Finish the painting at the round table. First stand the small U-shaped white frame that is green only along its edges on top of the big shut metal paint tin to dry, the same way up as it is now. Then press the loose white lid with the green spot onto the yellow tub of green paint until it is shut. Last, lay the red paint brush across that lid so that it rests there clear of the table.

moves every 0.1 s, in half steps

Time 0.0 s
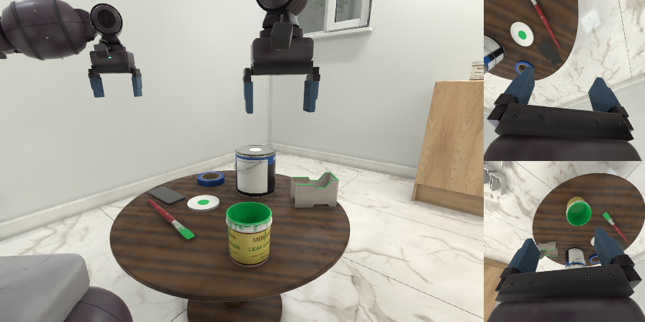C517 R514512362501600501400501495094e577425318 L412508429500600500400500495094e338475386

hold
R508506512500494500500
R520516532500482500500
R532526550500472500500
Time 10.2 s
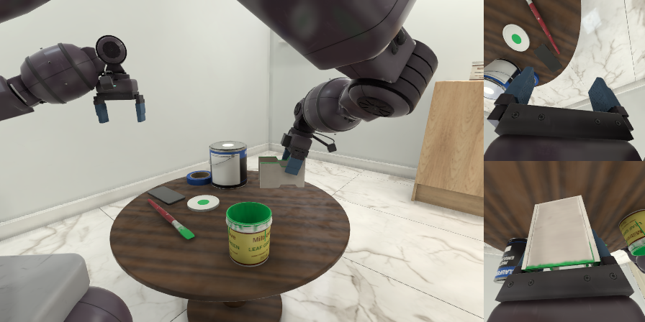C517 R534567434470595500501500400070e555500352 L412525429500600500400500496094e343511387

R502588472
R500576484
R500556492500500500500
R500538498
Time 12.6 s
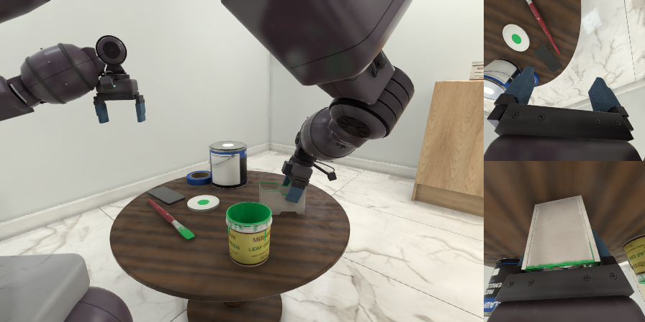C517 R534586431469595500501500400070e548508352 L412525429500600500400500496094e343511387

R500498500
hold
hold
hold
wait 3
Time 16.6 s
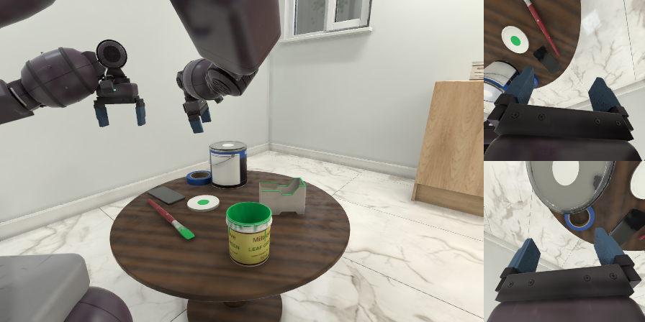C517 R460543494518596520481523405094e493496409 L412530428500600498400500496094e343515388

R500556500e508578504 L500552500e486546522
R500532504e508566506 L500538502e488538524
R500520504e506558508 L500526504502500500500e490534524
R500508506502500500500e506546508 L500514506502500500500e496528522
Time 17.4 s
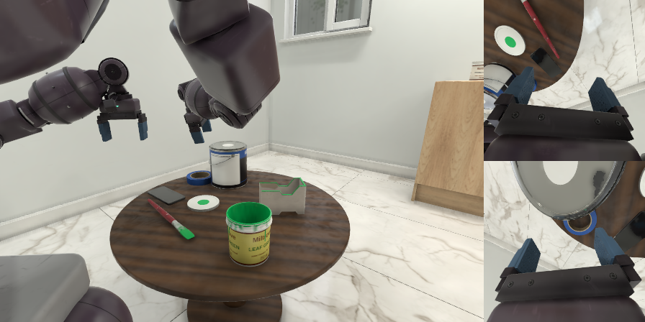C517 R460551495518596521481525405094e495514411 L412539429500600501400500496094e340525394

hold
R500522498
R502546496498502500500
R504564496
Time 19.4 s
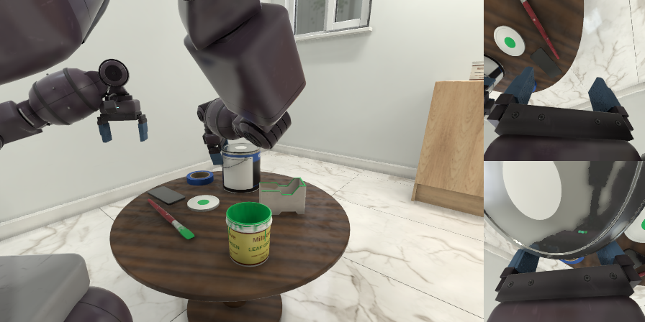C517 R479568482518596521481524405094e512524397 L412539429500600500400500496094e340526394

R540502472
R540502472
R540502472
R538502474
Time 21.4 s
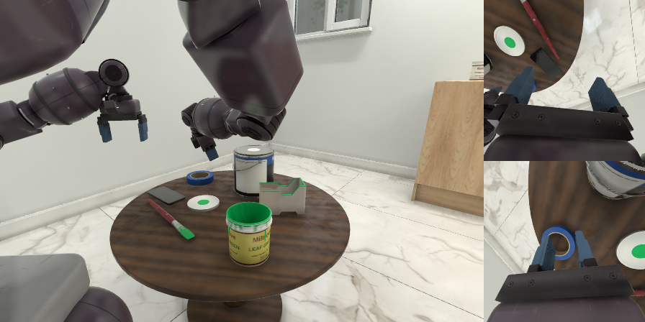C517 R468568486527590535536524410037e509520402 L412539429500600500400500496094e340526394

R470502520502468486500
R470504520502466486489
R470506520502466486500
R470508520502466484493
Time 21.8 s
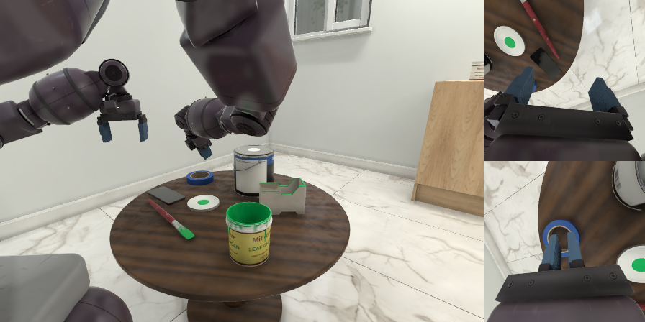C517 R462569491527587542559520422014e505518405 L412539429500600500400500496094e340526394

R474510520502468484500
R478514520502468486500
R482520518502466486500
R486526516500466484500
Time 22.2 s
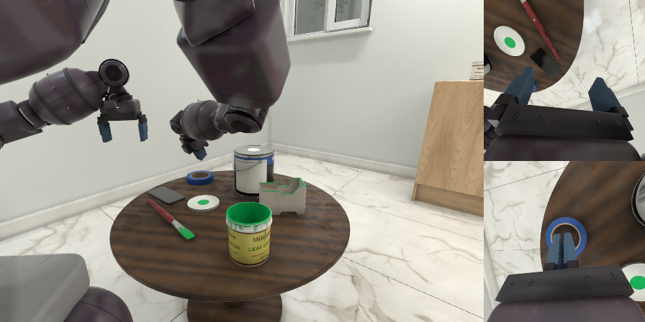C517 R457572495525583550578513439004e501516408 L412539429500600500400500496094e340526394

R490532516500466484500
R492538516502468486500
R494544514502468488500
R496546512502472488500
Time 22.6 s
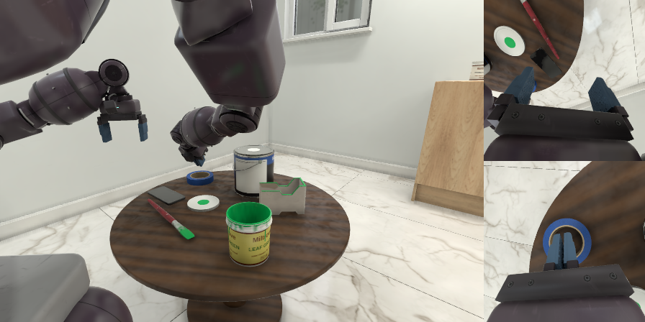C517 R455580498521580556592504460004e497517408 L412539429500600500400500496094e340526394

R496542508502480492500
R496534504500490496500
R500520500
hold
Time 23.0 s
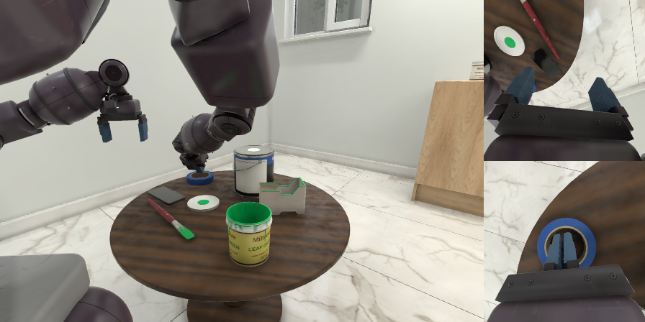C517 R454587499519579558595500469004e493518408 L412539429500600500400500496094e340526394

hold
hold
hold
R502504500
R502510500
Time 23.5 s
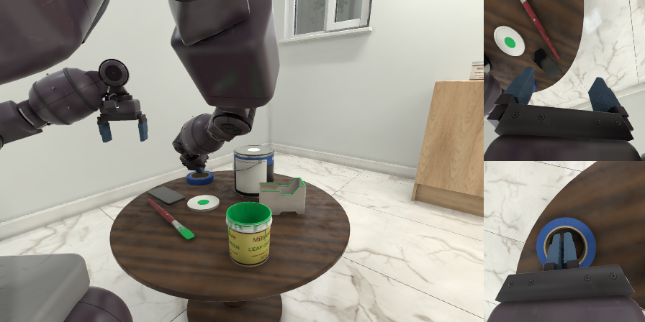C517 R455588499519579558595500468004e493518408 L412539429500600500400500496094e340526394

R500512498
R500510498
R502510498
R502512500
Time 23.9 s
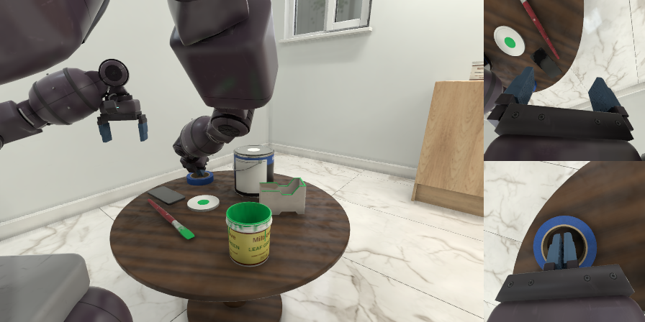C517 R455590499519579558595500468004e492519408 L412539429500600500400500496094e340526394

R502512500
R500510500
R500510498
R500510498
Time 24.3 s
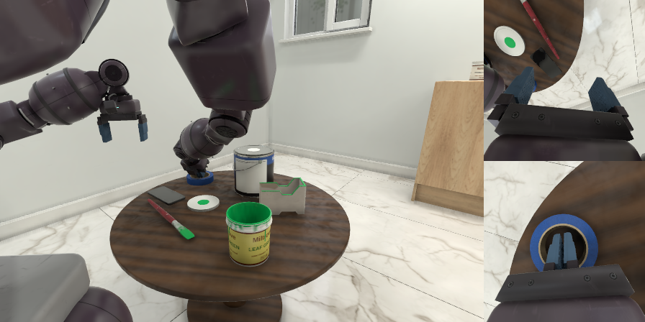C517 R455592499519579558595500468004e491519407 L412539429500600500400500496094e340526394

R502506498
hold
hold
hold
R512500496
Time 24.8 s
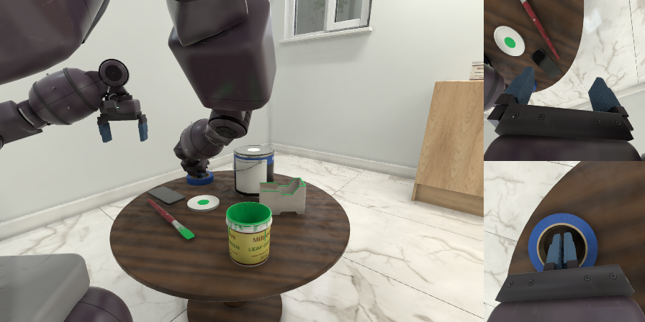C517 R455593499519579558595500468004e491520407 L412539429500600500400500496094e340526394

R524500492
R532502490
R532500490
R532502490
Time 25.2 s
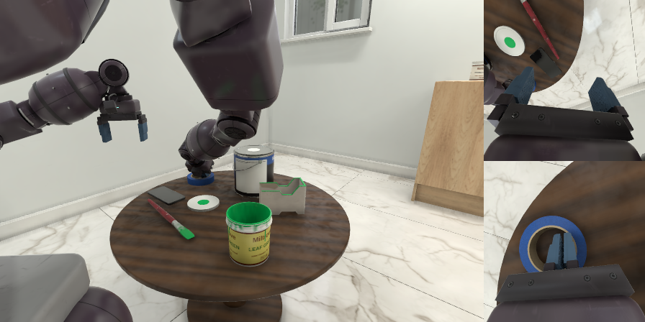C517 R461593497519579558595500469004e497520405 L412539429500600500400500496094e340526394

R532502490
R532504488
R534502490
R530504490
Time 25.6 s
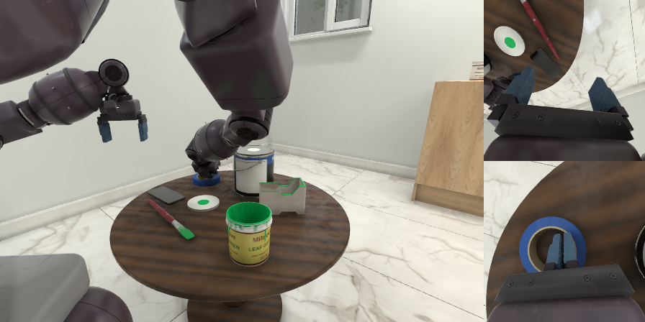C517 R467593495519579559595500469004e504520403 L412539428500600500400500496094e340526394

R524502494
R506492498
R492476504
R484448504
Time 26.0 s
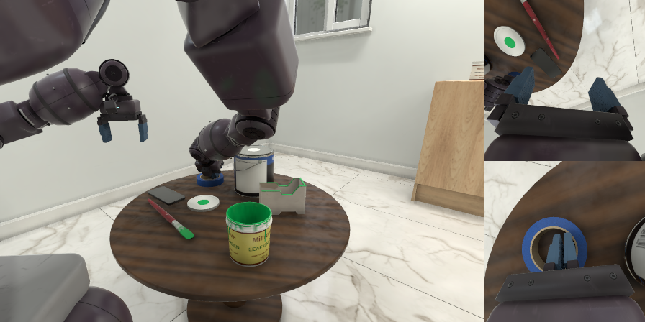C517 R469590494519579558595500469004e507519403 L412539429500600500400500496094e340526394

R490428500500504502511
R498412494496510506500
R500400488492518508524e540462510
R502394482492524510500
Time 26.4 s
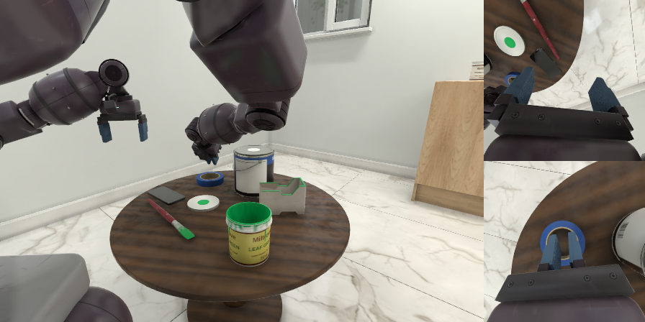C517 R468573493520581555592502462024e514513405 L412539429500600500400500496094e340526394

R502392480492526512517
R506396478490526512500
R510398476488526514512
R522410468488530514500
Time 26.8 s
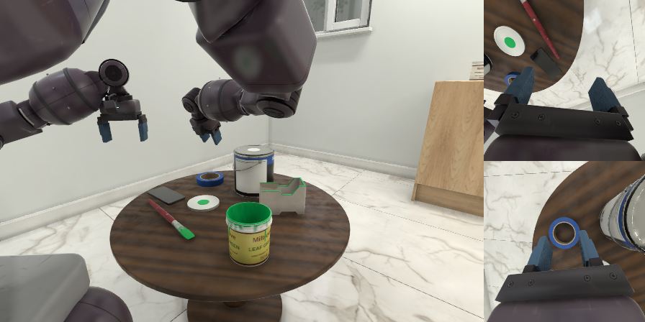C517 R469553489522585547585507447047e521507406 L412539429500600500400500496094e340526394

R540428458488532514507
R558456446488532516500
R574480440488532516507
R584498437488532514500
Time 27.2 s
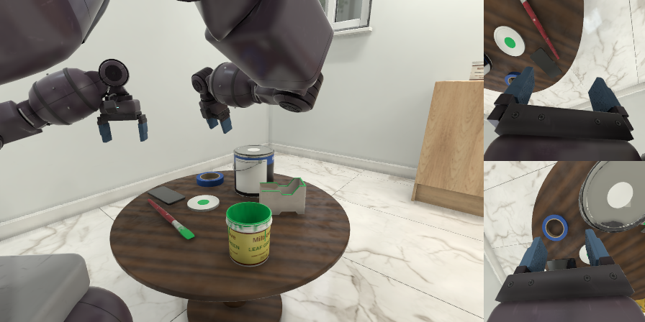C517 R481539477521592534568511427067e532503401 L412539428500600500400500496094e340526394

R586506435488532514507
R588508433486532516500
R590508433488532516507
R590508433488532514500
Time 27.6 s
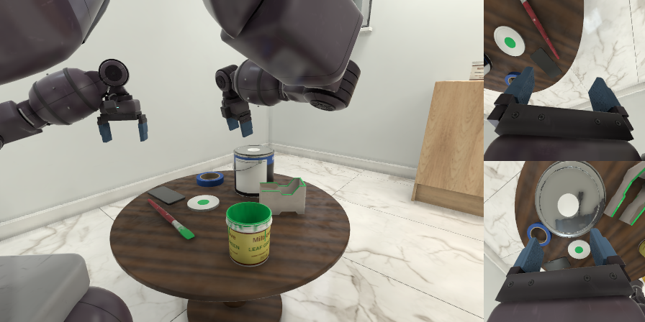C517 R497540465518596523551510415080e547501387 L412539429500600500400500496094e340526394

R588510433488532514507
R588512435488532514500
R586516433488530514506
R580528435488528514500
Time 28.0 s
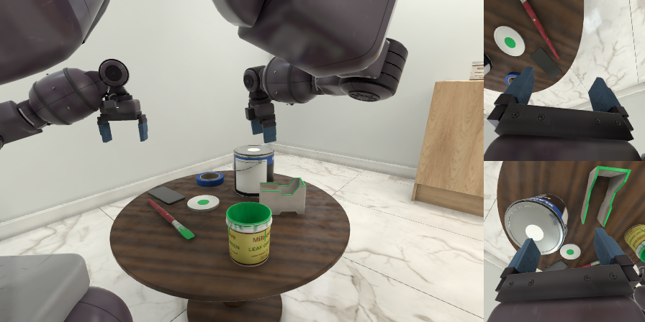C517 R516542451512599511529507405093e560495372 L412539429500600500400500496094e340526394

R574546436490526514500
R564566442492524510500
R552578446494520508500
R538582454494514506500
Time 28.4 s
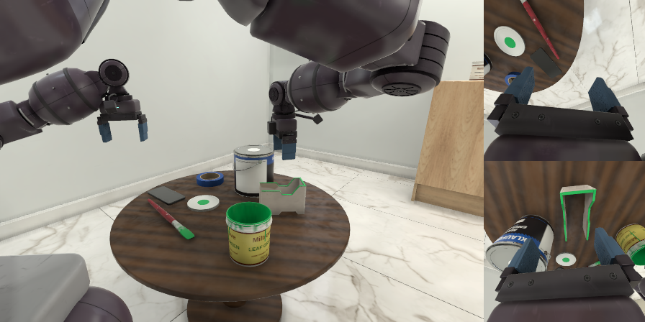C517 R531555437504600503509502400094e566493359 L412539429500600500400500496094e340526394

R530580462496510506500
R520562474496508504500
R514540482498506502500
R506518492
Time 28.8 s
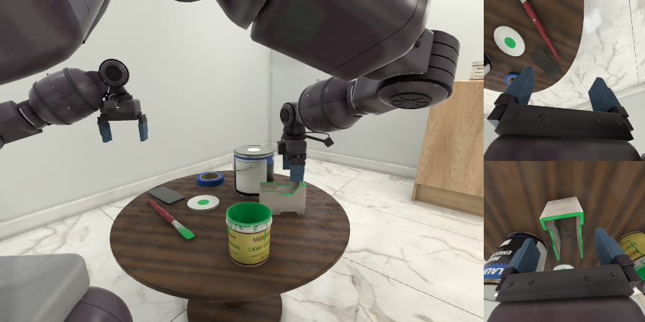C517 R536569431500600500503500400094e566498354 L412539429500600500400500496094e340526394

hold
hold
hold
R500524500500502500500
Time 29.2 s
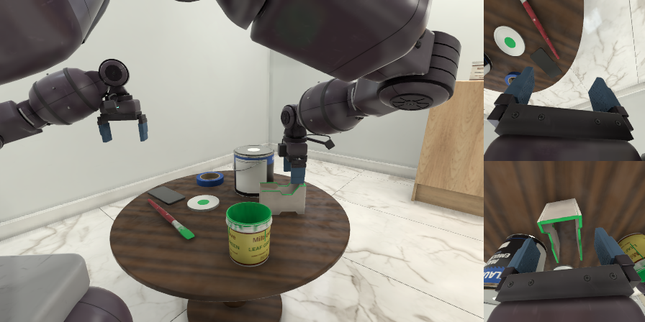C517 R537570431500600500503500400094e566498353 L412539429500600500400500496094e340526394

R500548500500504500500
R498566500
R500564502
R500556498
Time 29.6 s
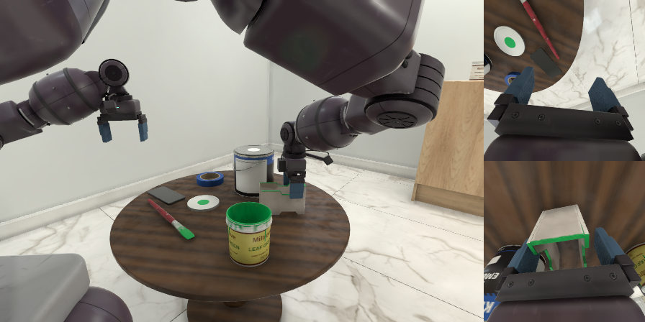C517 R537583431500600500501500400094e562505354 L412539429500600500400500496094e340526394

R500542500
R498522500
hold
hold
R502500500500500500460
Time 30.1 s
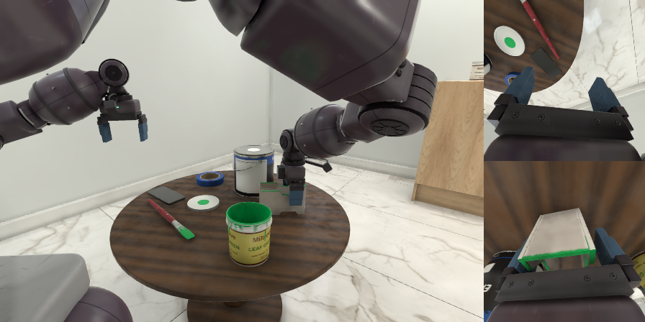C517 R536587431500600500501500400094e560508354 L412539429500600500400500496094e340526394

R502500500500500500460
R500500500500500500460
hold
R500500500500500500460
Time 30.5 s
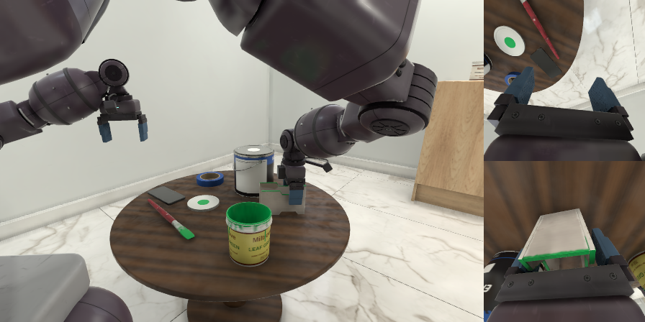C517 R536587431500600500501500400077e560508354 L412539429500600500400500496094e340526394

R500500500500500500460
R500500498500500500490
R500500500500500500490
R500500500500500500490
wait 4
R500492502 L500494502
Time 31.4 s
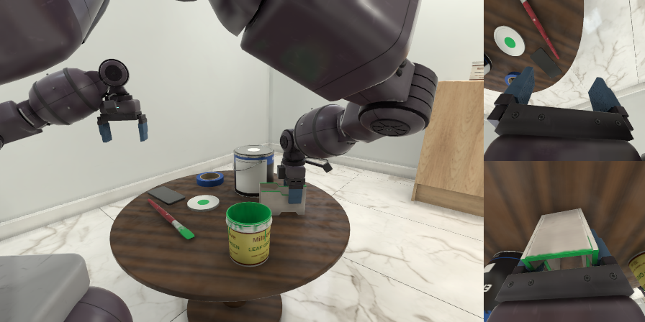C517 R536587431500600500501500400070e560508354 L412539429500600500400500496094e340526394

R500476506502500500500e500480502 L500476504502500500500e502476500
R500454510e498460502 L500454504e504456494
R500438508e496450500 L500438502504500500500e508446488
R500446500500500500500e496452498 L500448498e512454480
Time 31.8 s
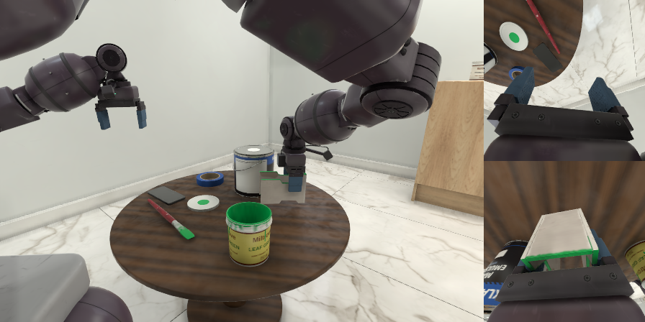C517 R536576433500600502501502400070e560501354 L412529429500600503400500496094e341518393

R500460496e494458494 L500460498498500500500e514460474
R500474492498500500500e486468494 L500476496496500500500e512462468
R500496488496500500500e488486496 L500498494496500500500e506482474
L500510496
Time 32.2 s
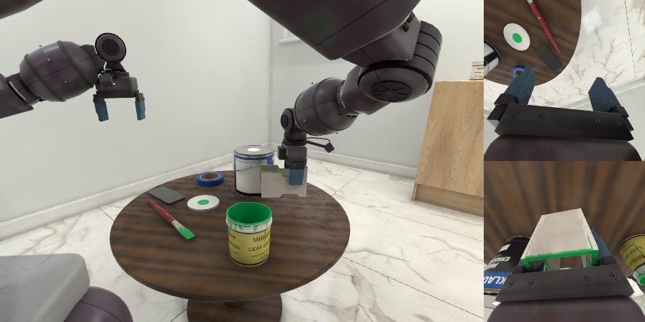C517 R537573431500600500501500400070e558494353 L412525428500600500400500496094e343510388

R500510496
R500494506 L500494504
hold
R500496500
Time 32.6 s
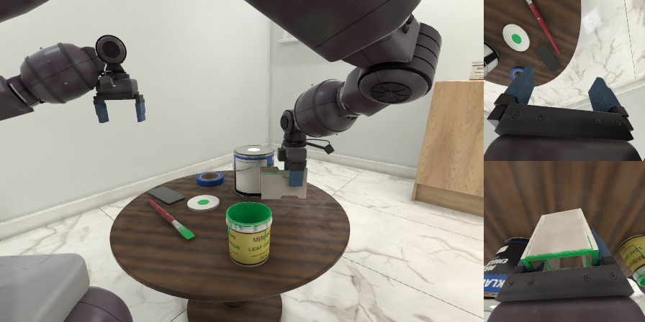C517 R537573431500600500501500400070e558495353 L412526429500600500400500496094e343511388

R500478500
R500448500
R500418500
R500402496
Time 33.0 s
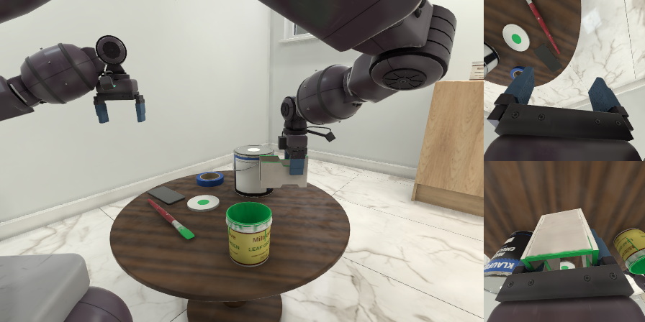C517 R536561431500600500501500400070e561490352 L412526429500600500400500496094e343511388

R502390498
R500388500
R494396514
R484408534
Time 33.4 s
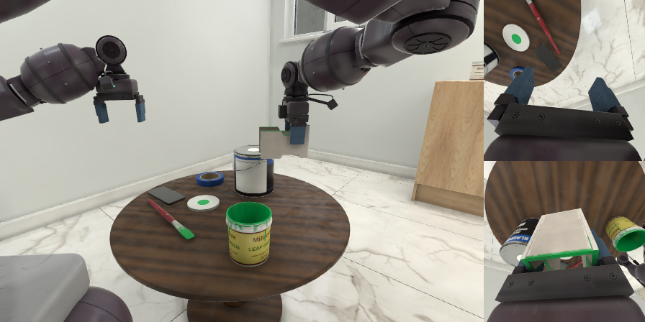C517 R536539432500600500501500400070e567477352 L412526429500600500400500496094e343511388

R470440564 L500500500
R457476586
R449500600
R447504602
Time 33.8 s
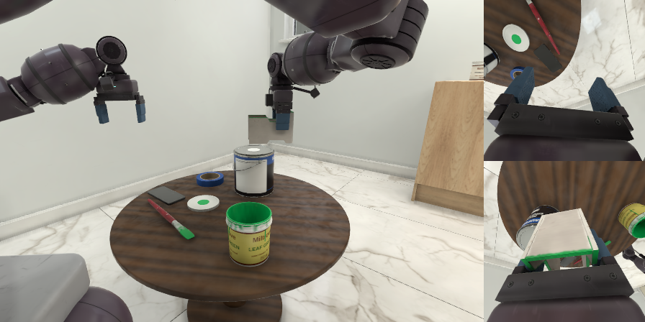C517 R527534450500600499501499400070e559481367 L412526429500600500400500496094e343512387

R449504602
R451508598
R461522580
R472534556
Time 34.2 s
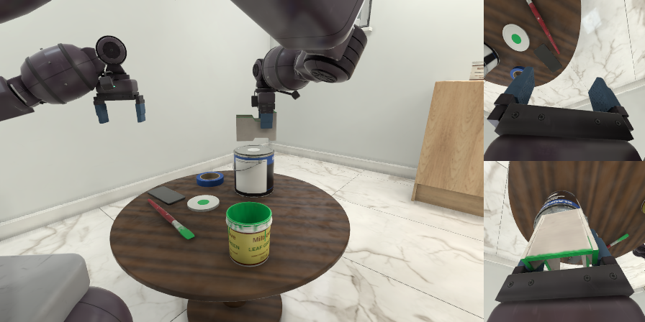C517 R517537468500600499501499400070e544487384 L412526429500600500400500496094e343511388

R486540528
R496536510
R502524502
hold
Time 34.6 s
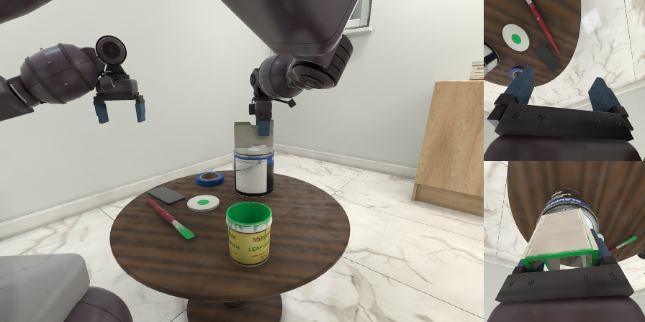C517 R516543471500600500501500400070e539490388 L412526429500600500400500496094e343511387

hold
R500500498
hold
R500504500
R500508500
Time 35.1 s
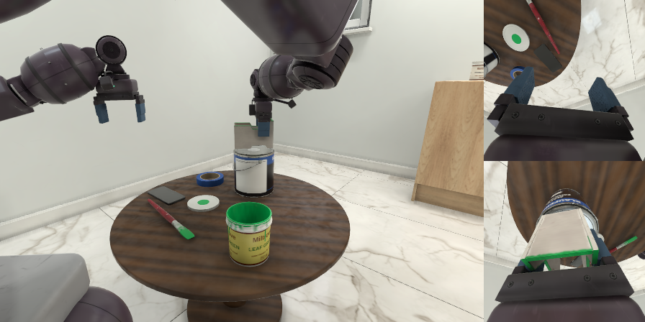C517 R516544471500600500501500400070e539490387 L412526429500600500400500496094e343511388

R500512500
R500512500
R500510500
R500510500
